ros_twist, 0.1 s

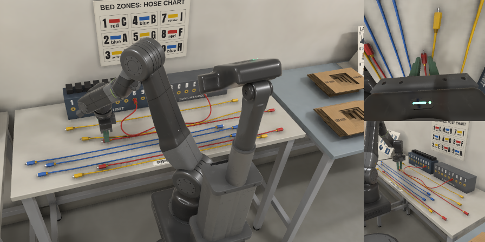R 444 248 27, 0 0 -100, 100 0 0, 20. Base. Camera -611 331 1006, 71 -28 -65, -33 -94 6

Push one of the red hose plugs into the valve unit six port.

twist: {linear: {x: -0.003, y: -0.003, z: -0.032}, angular: {x: 0.00, y: 0.00, z: 0.00}}
gripper: {position: 0.020}
cmd_vel: {linear: {x: 0.000, y: 0.000}, angular: {z: 0.00}}
